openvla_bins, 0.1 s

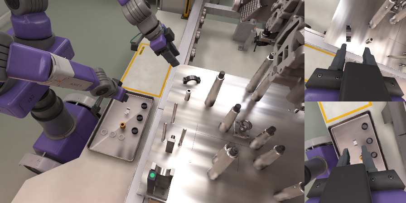R -130 -21 832, 18 18 97, 90 37 -24, 32. L 84 -161 729, 58 51 63, -9 81 -58, 44. Camera 852, 2 -58 -81

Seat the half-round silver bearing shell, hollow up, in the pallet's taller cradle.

129 133 147 133 126 120 87 128 128 128 128 128 128 119
